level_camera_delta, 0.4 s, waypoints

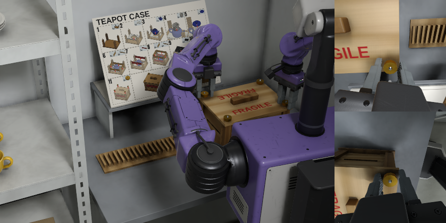R 405 962 1552, 0 100 0, 62 0 -78, 34. L 135 958 1607, 0 100 0, -98 0 -18, 34. Base. Camera 1133, 0 54 84, 100 -1 0

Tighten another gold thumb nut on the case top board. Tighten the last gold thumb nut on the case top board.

R500500500501385499500 L499500499500384500500 B500500500
